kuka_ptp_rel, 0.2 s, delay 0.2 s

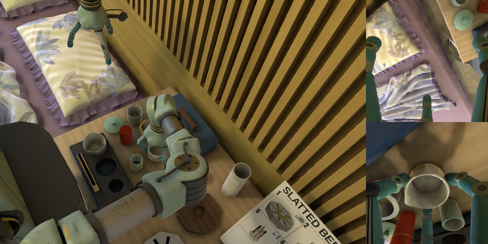R joints 83 4 -109 76 -116 82 24, 508 28 796, 0 0 -100, -89 -45 0, 59, tips 0 -38 146, 33 19 146, -31 18 146. L joints 97 61 -86 103 -127 122 -90, 469 360 1022, 0 0 -100, 0 -100 0, 142, tips 0 82 147, 71 -41 147, -71 -41 147. Torso joints 364. Camera 182 -389 1741, 41 40 -82, 81 -57 13

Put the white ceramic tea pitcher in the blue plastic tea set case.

R: PTP_REL {A1 0.46, A2 0.08, A3 0.13, A4 0.55, A5 0.11, A6 0.33, A7 0.23}
R: GRIP(44.0)
